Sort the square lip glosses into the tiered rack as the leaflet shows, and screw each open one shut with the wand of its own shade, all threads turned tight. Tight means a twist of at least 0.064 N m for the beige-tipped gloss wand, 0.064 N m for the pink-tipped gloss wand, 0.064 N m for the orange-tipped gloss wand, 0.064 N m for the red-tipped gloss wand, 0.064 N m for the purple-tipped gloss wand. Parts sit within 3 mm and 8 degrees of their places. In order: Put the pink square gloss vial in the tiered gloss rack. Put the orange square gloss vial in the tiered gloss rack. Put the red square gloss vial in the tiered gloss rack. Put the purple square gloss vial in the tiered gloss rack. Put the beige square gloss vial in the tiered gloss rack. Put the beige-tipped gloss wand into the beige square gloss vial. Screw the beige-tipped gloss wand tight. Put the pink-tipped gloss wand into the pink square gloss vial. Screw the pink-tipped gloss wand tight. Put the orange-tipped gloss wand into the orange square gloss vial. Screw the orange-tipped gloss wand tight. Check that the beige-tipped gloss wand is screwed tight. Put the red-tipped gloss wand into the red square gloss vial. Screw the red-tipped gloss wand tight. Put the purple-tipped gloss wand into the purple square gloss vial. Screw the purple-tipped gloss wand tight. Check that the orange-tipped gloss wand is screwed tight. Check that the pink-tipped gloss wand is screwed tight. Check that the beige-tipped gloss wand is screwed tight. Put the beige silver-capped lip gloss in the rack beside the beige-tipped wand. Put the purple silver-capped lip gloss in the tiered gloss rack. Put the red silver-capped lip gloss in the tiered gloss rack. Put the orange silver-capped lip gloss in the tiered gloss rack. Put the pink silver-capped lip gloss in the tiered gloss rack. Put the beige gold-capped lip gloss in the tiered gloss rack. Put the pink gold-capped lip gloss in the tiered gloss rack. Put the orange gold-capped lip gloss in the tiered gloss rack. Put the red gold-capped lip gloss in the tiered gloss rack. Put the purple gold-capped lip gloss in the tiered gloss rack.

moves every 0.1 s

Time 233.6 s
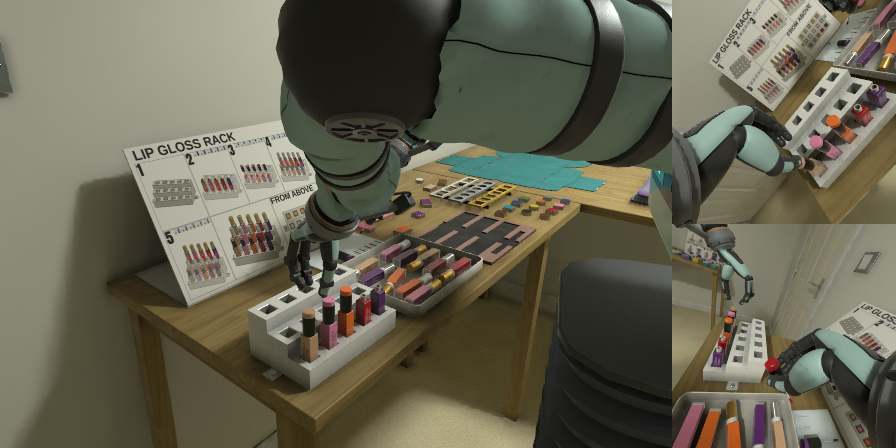C521 R516577458501587451407483469012t514527605i517552606m503551605e606528510 L492580398501600499566499425023t512478604i517443605m503443605e505501314

R499493468485507494500
R498493468486507494500
R498493468486507494500
R499492467485507494500
R499493468485507494500t500512496m501498499
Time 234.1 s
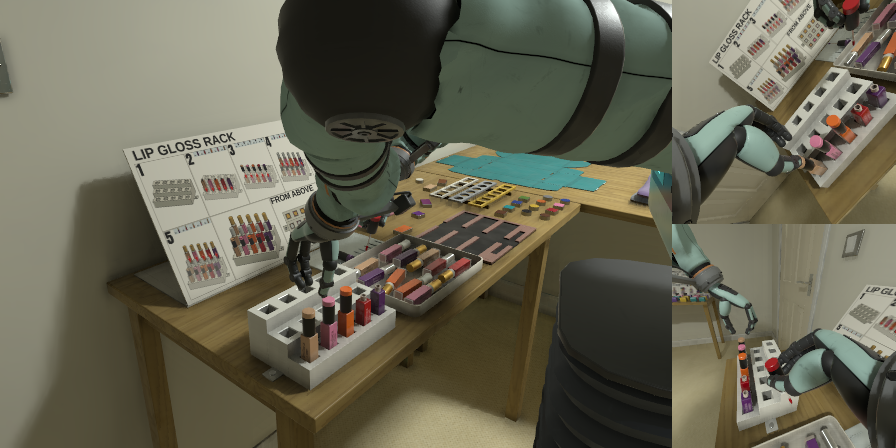C521 R515574440502570428402488486012t514527605i517552606m503551605e601529508 L492580398501600499566499425023t512478604i517443605m503443605e505501314

R499495470486507494500e486500495
R498497471487507495500
R496501474490506496500t500508498i500494498m500498500
R494505477493504497500t501508498
R493508479494503498500
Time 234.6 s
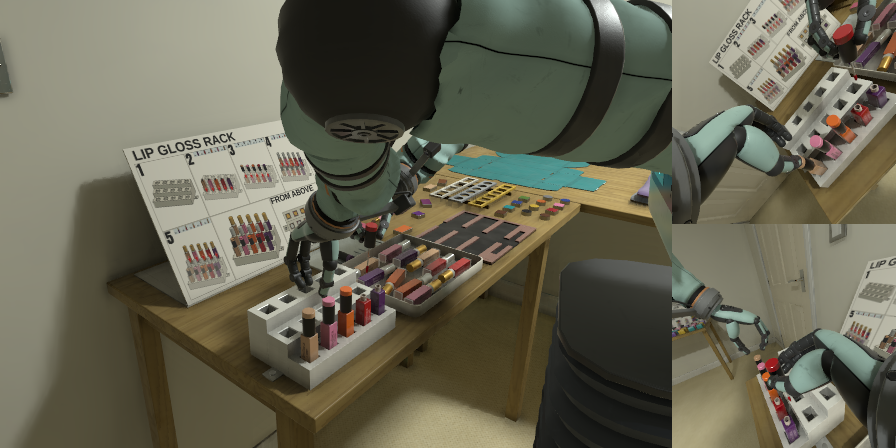C521 R512573425499552415400496499013t513527605i518552606m504552605e592529504 L492580398501600499566499425023t512478604i517443605m503443605e505501314

R493508481495503498500
R495505487496502498500
R497503492
R499501496499501500500
hold
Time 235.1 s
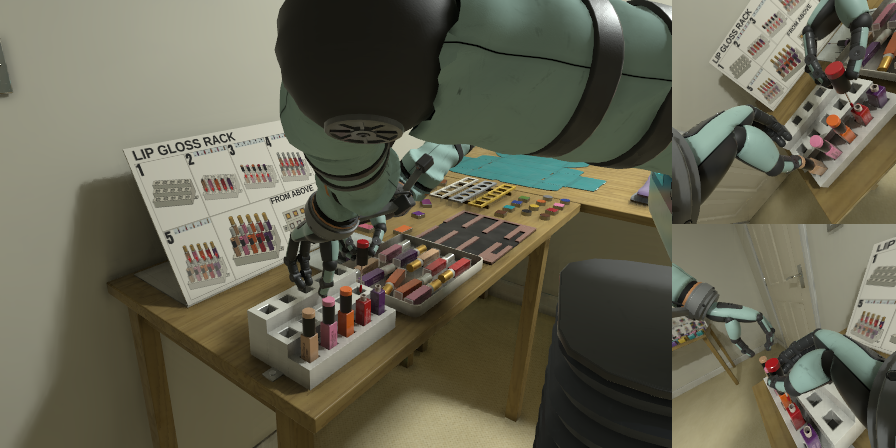C521 R509577418497546411400499502013t513526605i518552606m504552605e587533501 L492580398501600499566499425023t512478604i517443605m503443605e505501314

hold
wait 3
R502498500
hold
hold
R501499499
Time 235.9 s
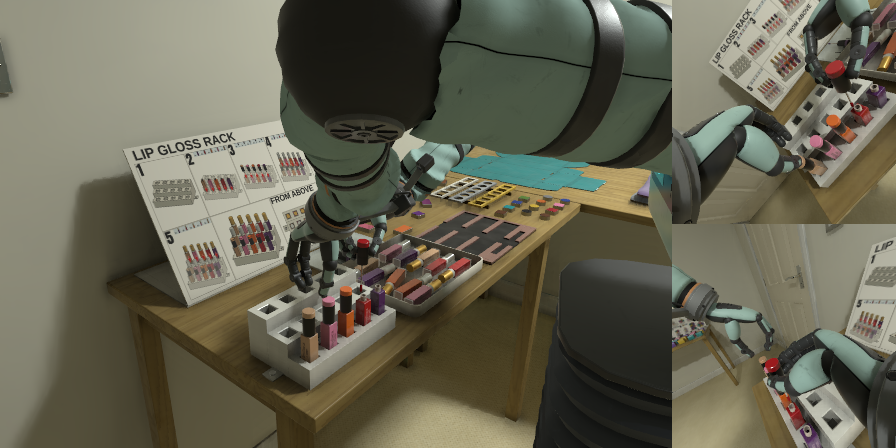C521 R510577418497546411400499503013t513526605i518552606m504552605e587532501 L492580398501600499566499425023t512478604i517443605m503443605e505501314

hold
R502499499
R503499500501500498500
R503499501502500497500
R502499500
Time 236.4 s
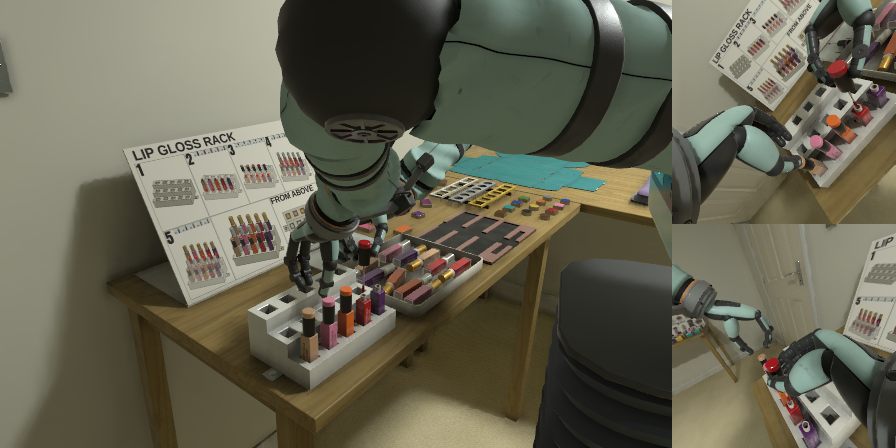C521 R510577419498548412400501503013t513526605i518552606m504552605e586530501 L492580398501600499566499425023t512478604i517443605m503443605e505501314

R502500499
R502501499
R501502500t502509498m500497499
R501502500
R501501499
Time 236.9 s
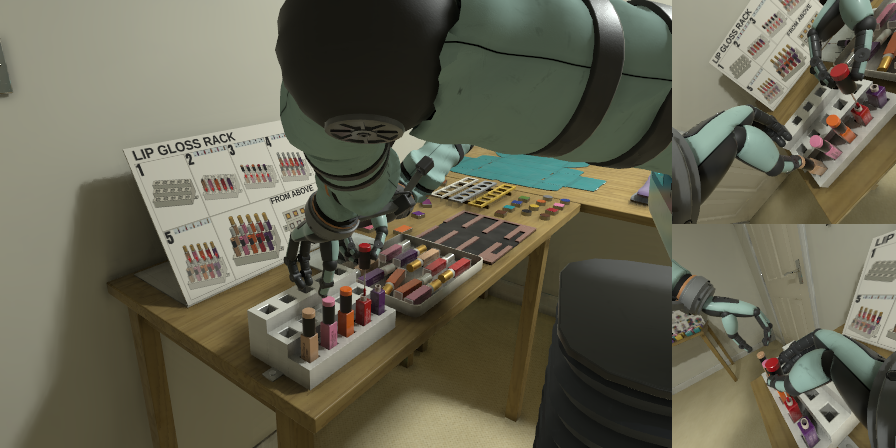C521 R510579419498548412400502503013t514526605i518552606m504552605e587531501 L492580398501600499566499425023t512478604i517443605m503443605e505501314

R501502499
hold
hold
R501499499
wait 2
R501501500500500501500
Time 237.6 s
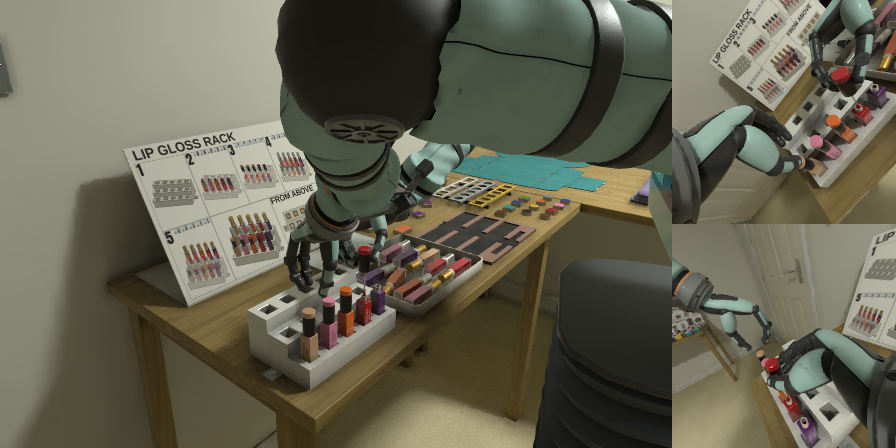C521 R510580419498548412400502503013t514526605i518552606m504552605e587532501 L492580398501600499566499425023t512478604i517443605m503443605e505501314

R501504500500500502500
R501505499
R502507499
R501508499
R501509499
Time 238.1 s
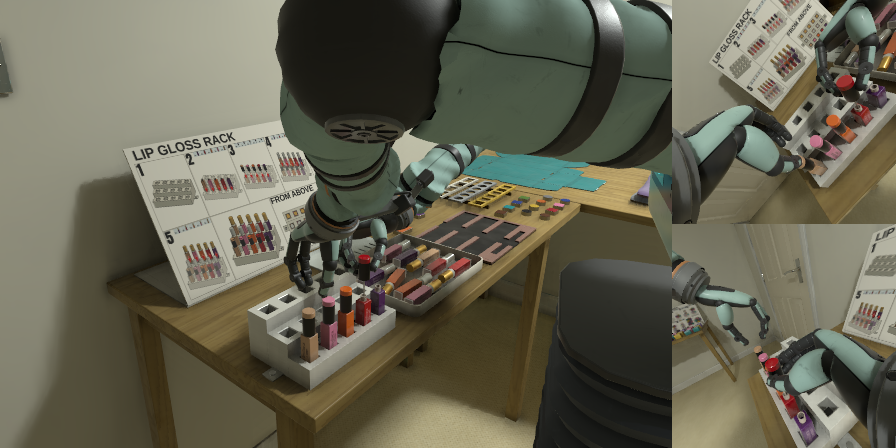C521 R510584419498548412400500503013t514526605i518552606m504552605e588538500 L492580398501600499566499425023t512478604i517443605m503443605e505501314

R501509499
R501509499
R502509499
R502508500
R501506500
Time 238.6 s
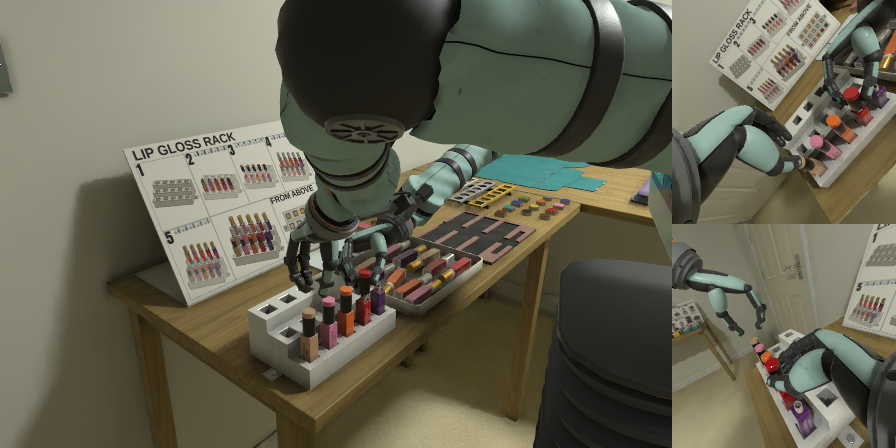C521 R510590419498548412400500503013t514526605i518552606m504552605e590545498 L492580398501600499566499425023t512478604i517443605m503443605e505501314

R501504499
R501502499
R501501500
hold
R501499499
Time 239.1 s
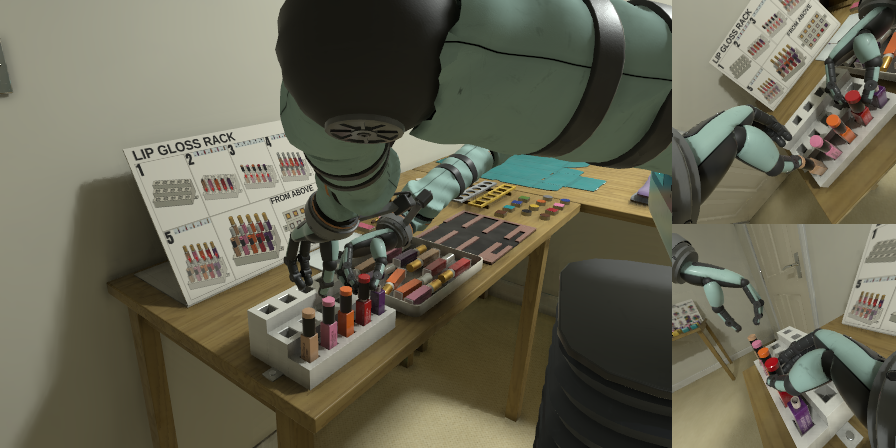C521 R510592419498548412400500503013t514526605i518552606m504552605e591548498 L492580398501600499566499425023t512478604i517443605m503443605e505501314

Rt500510497i499493498
Rt500511496i499492497m500497498
Rt500509497i500494498
Rt500503500i500498500m500499500
Rt500499500i500501500m500501500
Rt500499500i500501500m500502500
Rt500498500i500502500m500502500
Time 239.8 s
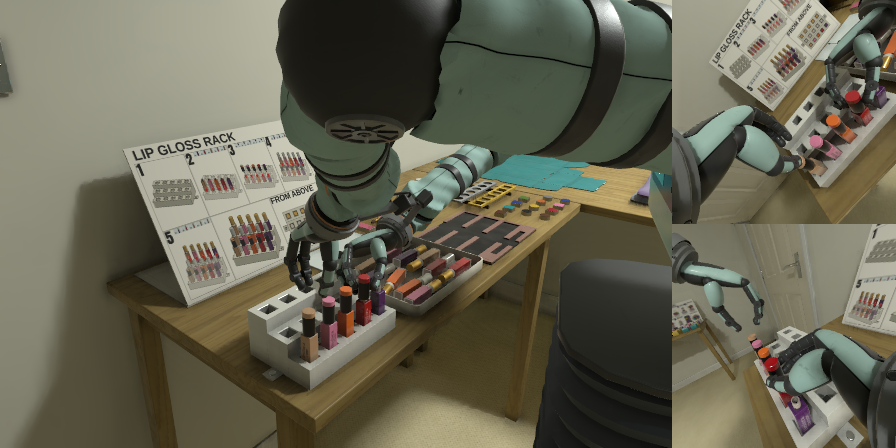C521 R510592419498548412400500503015t514525605i518553606m503553605e591548498 L492580398501600499566499425023t512478604i517443605m503443605e505501314

Rt500498500i500502500m500503501
Rt500494500i500505500m500506501
Rt499494500i500505500
Rt499496500m500504500
hold
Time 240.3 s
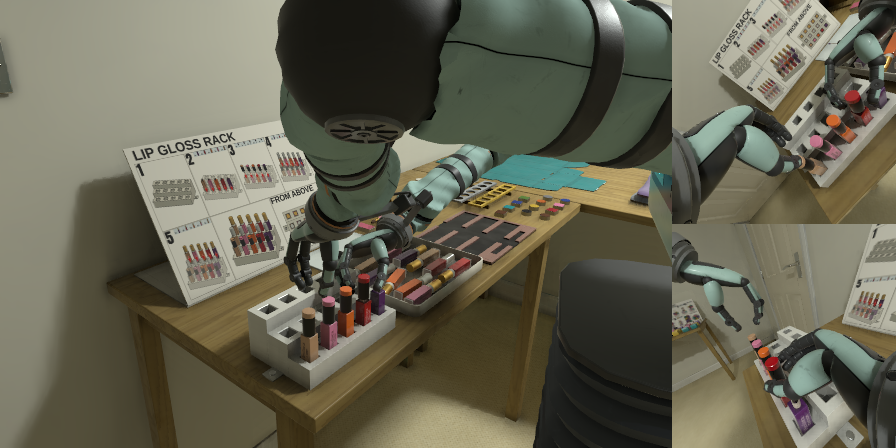C521 R510592419498548412400500503028t513519605i518559606m503559606e591548498 L492580398501600499566499425023t512478604i517443605m503443605e505501314

hold
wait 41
R501496502
R501493506
R502490511
R502486514
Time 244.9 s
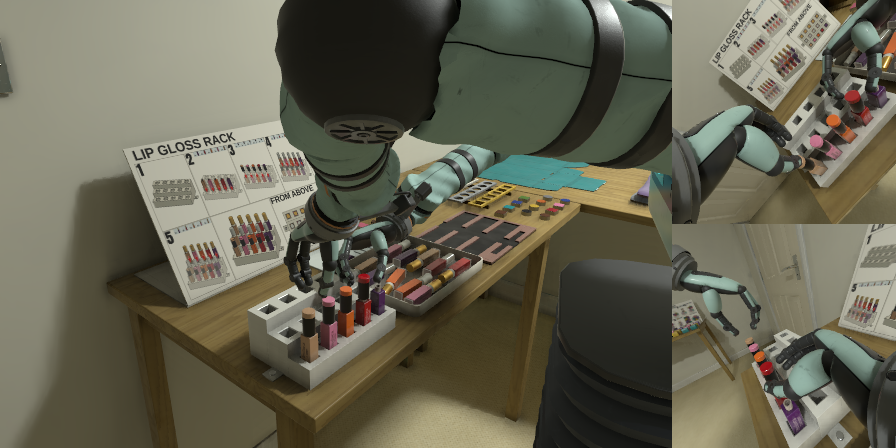C521 R510589423497548412400500503028t513519605i518560606m503560606e593547499 L492580398501600499566499425023t512478604i517443605m503443605e505501314

R504484516502499501500
R506482516504497502500t499501500m500499500
R509480514508495504500e504476511
R510479512513494506500i500499500
R510481513515493506500 L503499501500498501500
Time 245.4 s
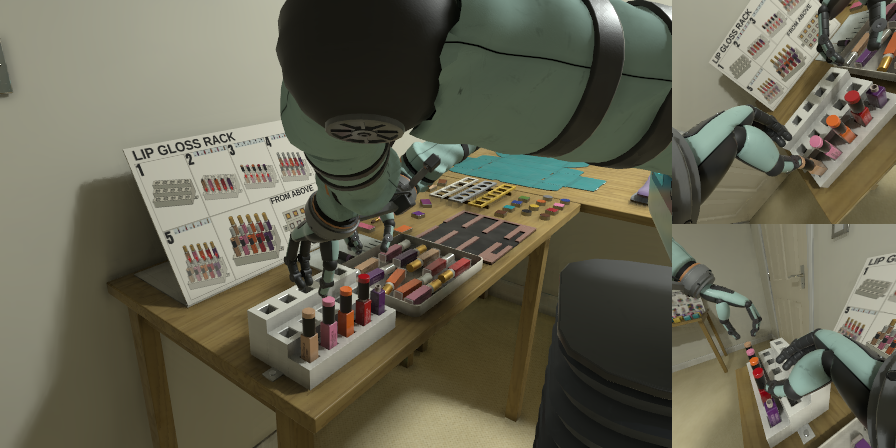C521 R514580432500561421400493495027t512520605i518559606m503559606e596535505 L492580399501600499566499425023t512478604i517443605m503443605e505501314

R509483514515492506500 L505499503500495501500
R506488516515491506500 L508499508500492500500
R503494519515492506500 L511499512500488500500
R500499521514492506500 L513499514500486500500
R497502522514492506500 L513499514501485500500t500501500
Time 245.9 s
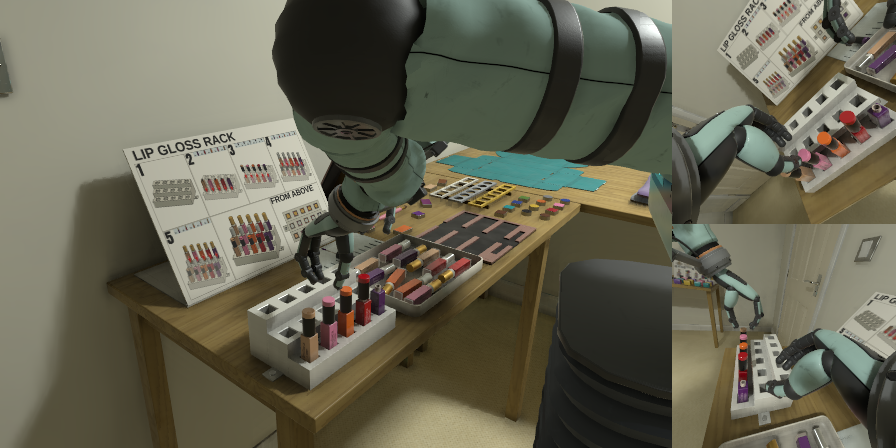C521 R516577443502581441404485476026t512520605i518559606m503559606e600526508 L497580404501600500580499440023t512478604i517443605m503443605e503502323

R496503522515492506500 L514499514500485500500
R496503523515492506500 L514498514500485501500
R497504523515493507500 L514498513500485501500
R497505523515493507500 L514499513500485500500i500499500m500499500
R497504522515493506500 L513499514500485500500
